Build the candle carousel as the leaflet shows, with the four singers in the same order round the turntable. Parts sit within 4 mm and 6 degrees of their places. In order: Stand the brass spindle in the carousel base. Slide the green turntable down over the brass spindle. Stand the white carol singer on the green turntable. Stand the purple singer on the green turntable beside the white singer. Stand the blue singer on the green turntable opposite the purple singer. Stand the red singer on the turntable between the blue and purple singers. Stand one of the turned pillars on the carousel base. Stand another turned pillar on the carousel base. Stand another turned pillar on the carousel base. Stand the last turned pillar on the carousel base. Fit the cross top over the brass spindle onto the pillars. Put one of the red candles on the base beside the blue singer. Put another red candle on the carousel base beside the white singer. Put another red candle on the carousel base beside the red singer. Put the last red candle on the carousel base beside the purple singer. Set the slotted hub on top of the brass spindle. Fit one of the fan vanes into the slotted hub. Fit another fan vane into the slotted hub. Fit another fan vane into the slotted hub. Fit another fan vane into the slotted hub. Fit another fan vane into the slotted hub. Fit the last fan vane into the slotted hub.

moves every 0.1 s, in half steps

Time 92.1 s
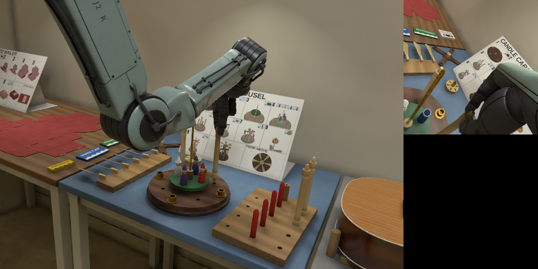C519 R521577486499600504481496598004t519540649i521572650m508554576r486552568e476546395

hold
R500502500
R501506502
R503510501
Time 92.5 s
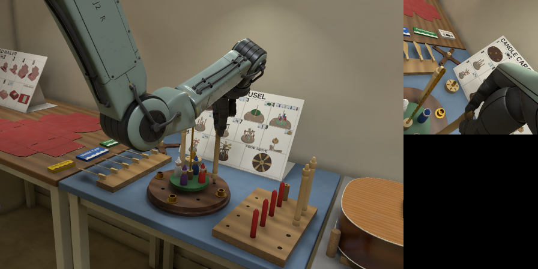C519 R521578486499600504481496598004t519540649i521572650m508555576r486552568e476546395

R503510501
R500510500
R500510500
R499510498
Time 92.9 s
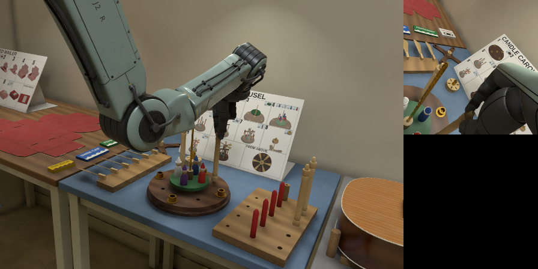C519 R521581486499600504481495598004t519540649i521572650m508555576r486552568e476546394

R499508498
R500508500
R500510500
R502510499
